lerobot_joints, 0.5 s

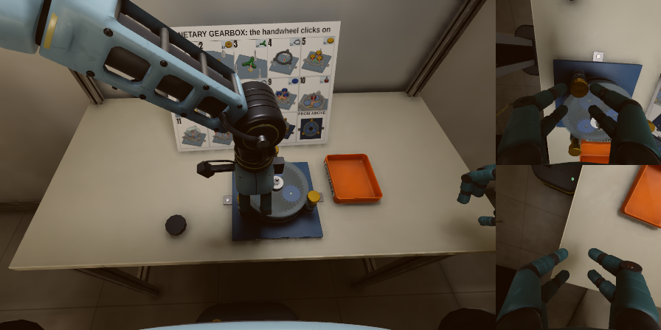R joints 6 147 -36 130 -46 45 158, 300 -432 137, 0 -1 -100, 94 35 0, 27, tips 19 -22 131, 19 22 131, -19 22 131, -19 -22 131. L joints 133 0 -128 112 -51 47 84, 345 -18 99, 0 0 -100, 100 6 0, 30, tips 19 23 131, 19 -23 131, -19 -24 131, -19 24 131. Torso joints 699. Base. Head -1 56. Camera 124 -4 537, 56 -1 -83, -2 -100 0
{"right_j1.pos": 6.3, "right_j2.pos": 146.9, "right_j3.pos": -35.6, "right_j4.pos": 129.5, "right_j5.pos": -45.9, "right_j6.pos": 45.1, "right_j7.pos": 157.7, "right_grip.pos": 25, "right_thumb_x.pos": 18.6, "right_thumb_y.pos": -21.8, "right_thumb_z.pos": 131.3, "right_index_x.pos": 18.6, "right_index_y.pos": 21.7, "right_index_z.pos": 131.1, "right_middle_x.pos": -18.6, "right_middle_y.pos": 21.9, "right_middle_z.pos": 131.3, "right_ring_x.pos": -18.6, "right_ring_y.pos": -21.8, "right_ring_z.pos": 131.0, "left_j1.pos": 133.3, "left_j2.pos": 0.0, "left_j3.pos": -128.3, "left_j4.pos": 111.9, "left_j5.pos": -50.9, "left_j6.pos": 47.3, "left_j7.pos": 84.1, "left_grip.pos": 27, "left_thumb_x.pos": 18.9, "left_thumb_y.pos": 23.3, "left_thumb_z.pos": 131.0, "left_index_x.pos": 18.6, "left_index_y.pos": -23.2, "left_index_z.pos": 130.8, "left_middle_x.pos": -18.6, "left_middle_y.pos": -24.0, "left_middle_z.pos": 130.9, "left_ring_x.pos": -18.6, "left_ring_y.pos": 23.5, "left_ring_z.pos": 131.0, "t1.pos": 698.6, "forward.pos": 0.0, "left.pos": 0.0, "turn_left.pos": 0.0, "pan.pos": -1.3, "tilt.pos": 55.6}

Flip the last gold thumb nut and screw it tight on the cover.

{"right_j1.pos": 6.3, "right_j2.pos": 146.9, "right_j3.pos": -35.6, "right_j4.pos": 129.5, "right_j5.pos": -45.9, "right_j6.pos": 45.1, "right_j7.pos": 157.7, "right_grip.pos": 25, "right_thumb_x.pos": 18.7, "right_thumb_y.pos": -21.9, "right_thumb_z.pos": 131.3, "right_index_x.pos": 18.6, "right_index_y.pos": 21.7, "right_index_z.pos": 131.2, "right_middle_x.pos": -18.6, "right_middle_y.pos": 22.2, "right_middle_z.pos": 131.1, "right_ring_x.pos": -18.6, "right_ring_y.pos": -21.7, "right_ring_z.pos": 131.0, "left_j1.pos": 133.8, "left_j2.pos": -0.5, "left_j3.pos": -128.9, "left_j4.pos": 111.6, "left_j5.pos": -50.0, "left_j6.pos": 46.8, "left_j7.pos": 87.7, "left_grip.pos": 25, "left_thumb_x.pos": 18.9, "left_thumb_y.pos": 20.3, "left_thumb_z.pos": 131.0, "left_index_x.pos": 18.6, "left_index_y.pos": -21.1, "left_index_z.pos": 130.8, "left_middle_x.pos": -18.6, "left_middle_y.pos": -18.5, "left_middle_z.pos": 130.9, "left_ring_x.pos": -18.6, "left_ring_y.pos": 20.5, "left_ring_z.pos": 131.0, "t1.pos": 698.6, "forward.pos": 0.1, "left.pos": 0.1, "turn_left.pos": 0.0, "pan.pos": -1.2, "tilt.pos": 55.5}
